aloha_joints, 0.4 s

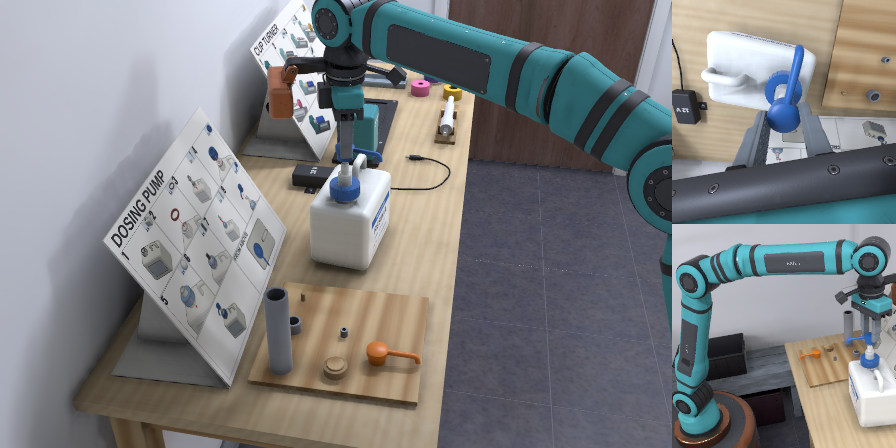R joints 15 16 72 0 92 -49, 792 -194 238, 1 0 -100, -57 82 0, 32. Camera 297 756 815, 39 -72 -57, -88 -47 -1
[0.261, 0.276, 1.258, 0.006, 1.600, -0.864, 0.29]

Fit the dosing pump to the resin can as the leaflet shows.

[0.260, 0.275, 1.273, 0.007, 1.586, -0.863, 0.20]
